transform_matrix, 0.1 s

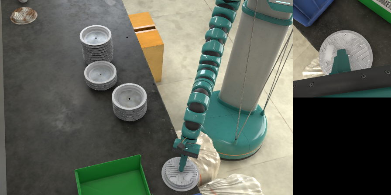R 895 -31 53, 54 10 -83, 18 -98 0, 0. Camera 1631 174 1406, -57 -30 -76, -49 87 2
matrix: 0.818 0.185 0.544 0.895 0.152 -0.983 0.105 -0.031 0.554 -0.003 -0.833 0.053; gripper: 0.000

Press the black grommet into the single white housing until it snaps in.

matrix: 0.818 0.185 0.545 0.895 0.152 -0.983 0.105 -0.031 0.555 -0.003 -0.832 0.052
